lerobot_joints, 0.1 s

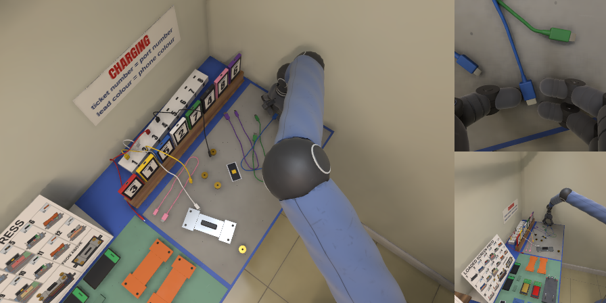R joints -49 122 -86 74 55 30 -161, 123 -1116 830, 0 0 -100, 34 -94 0, 20, tips 0 -22 159, 15 20 160, -15 20 160. Torso joints 596. Base. Camera 427 -610 1880, -8 -35 -94, -98 19 1
{"j1.pos": -49.0, "j2.pos": 121.6, "j3.pos": -86.2, "j4.pos": 73.7, "j5.pos": 55.2, "j6.pos": 29.8, "j7.pos": -161.0, "grip.pos": 13, "thumb_x.pos": 0.0, "thumb_y.pos": -21.9, "thumb_z.pos": 159.0, "index_x.pos": 15.2, "index_y.pos": 20.2, "index_z.pos": 160.4, "middle_x.pos": -15.2, "middle_y.pos": 20.1, "middle_z.pos": 160.1, "t1.pos": 596.0, "forward.pos": 0.0, "left.pos": 0.0, "turn_left.pos": 0.0}

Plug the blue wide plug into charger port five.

{"j1.pos": -49.7, "j2.pos": 122.0, "j3.pos": -85.8, "j4.pos": 74.1, "j5.pos": 55.9, "j6.pos": 29.1, "j7.pos": -163.9, "grip.pos": 13, "thumb_x.pos": 0.0, "thumb_y.pos": -21.6, "thumb_z.pos": 159.0, "index_x.pos": 15.2, "index_y.pos": 20.3, "index_z.pos": 160.3, "middle_x.pos": -15.2, "middle_y.pos": 19.6, "middle_z.pos": 160.1, "t1.pos": 596.0, "forward.pos": 0.0, "left.pos": 0.0, "turn_left.pos": 0.0}
